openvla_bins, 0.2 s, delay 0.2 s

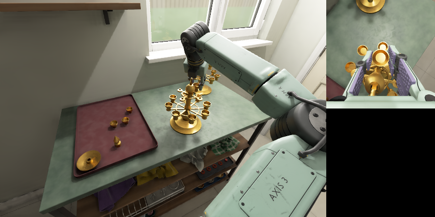R 159 -118 640, 24 43 87, 86 32 -40, 35. Base. Camera 522, 0 -79 -62

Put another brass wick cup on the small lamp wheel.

128 127 127 128 128 128 100 128 128 128
